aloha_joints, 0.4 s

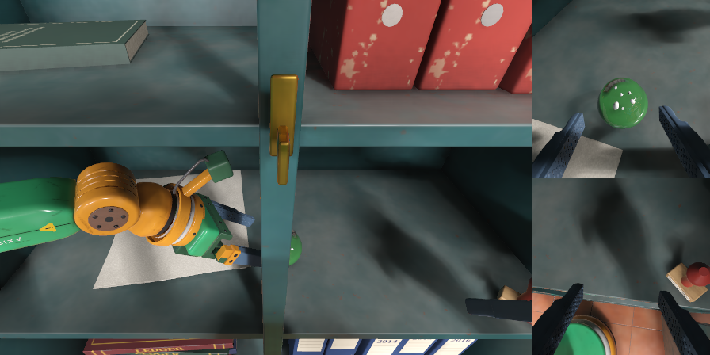R joints 143 106 -98 133 -77 100 32, 296 -290 86, 50 16 -85, 6 -99 -15, 80. L joints 116 46 -108 115 -80 38 9, 412 10 68, 36 -62 -70, -86 -51 0, 80. Torso joints 619. Head 0 38. Camera 139 -1 401, 79 0 -61, 0 -100 0
[2.026, 0.803, -1.887, 2.004, -1.390, 0.671, 0.151, 1.00, 2.496, 1.851, -1.707, 2.326, -1.339, 1.744, 0.550, 1.00, 0.619, 0.002, 0.658]

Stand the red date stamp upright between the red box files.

[2.028, 0.802, -1.888, 2.004, -1.399, 0.668, 0.155, 1.00, 2.449, 1.891, -1.629, 2.343, -1.530, 1.832, 0.672, 1.00, 0.619, 0.002, 0.658]
